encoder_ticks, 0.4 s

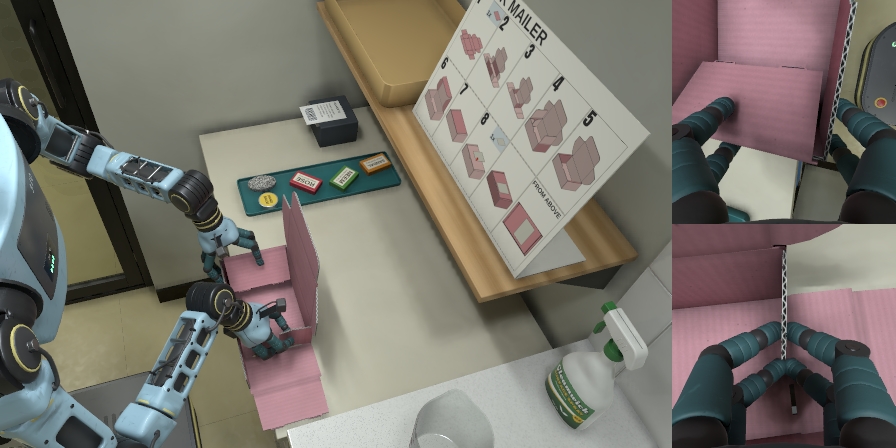R joints 13 21 -50 107 -7 -82 150, 462 -97 831, 55 -9 -83, -13 -99 2, 0, tips 19 -7 129, 19 7 130, -19 6 130, -19 -5 129. L joints 10 32 -39 118 29 -80 50, 413 97 855, 29 -25 -92, -96 -8 -28, 80, tips 18 47 131, 19 -49 131, -19 -47 130, -19 46 131. Torso joints 761. Base. Camera 340 -638 1906, 24 58 -78, 95 -31 6
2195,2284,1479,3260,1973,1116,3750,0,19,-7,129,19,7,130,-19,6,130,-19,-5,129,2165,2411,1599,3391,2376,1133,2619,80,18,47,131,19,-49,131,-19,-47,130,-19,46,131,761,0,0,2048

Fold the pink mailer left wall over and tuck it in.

2195,2283,1479,3260,1973,1116,3749,0,19,2,125,17,-9,122,-19,-9,122,-19,9,122,2299,2306,1515,3238,2361,928,2613,71,18,47,131,19,-41,131,-19,-46,131,-19,46,131,761,0,0,2048
